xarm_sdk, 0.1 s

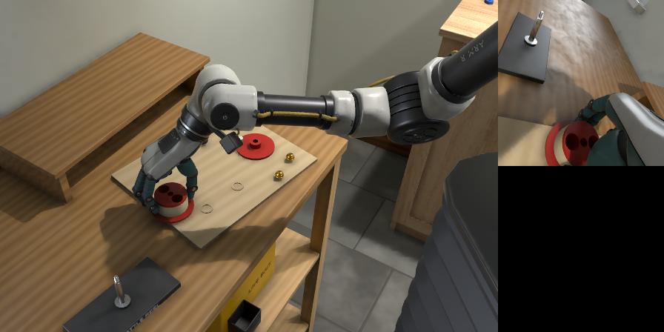R 487 -371 854, 0 0 -100, 96 29 0, 51, tips 15 13 124, 24 78 125, 6 78 125, -10 43 56, -22 42 51. Camera 433 301 1548, -9 -73 -68, -99 12 1
arm.set_servo_cartesian([487.2, -370.7, 854.1, 179.7, 0.0, 106.8])
arm.set_gripper_position(447)
arm.move_thumb(15.4, 12.5, 124.4)
arm.move_index(24.0, 77.7, 125.3)
arm.move_middle(6.0, 78.4, 125.2)
arm.move_ring(-10.1, 42.8, 55.8)
arm.move_little(-21.9, 41.7, 51.0)

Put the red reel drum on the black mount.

arm.set_servo_cartesian([487.8, -370.7, 858.4, 179.7, 0.0, 106.8])
arm.set_gripper_position(316)
arm.move_thumb(17.3, 38.3, 120.2)
arm.move_index(22.4, 65.3, 123.5)
arm.move_middle(6.0, 67.0, 122.3)
arm.move_ring(-10.6, 42.4, 56.1)
arm.move_little(-21.5, 41.7, 51.0)
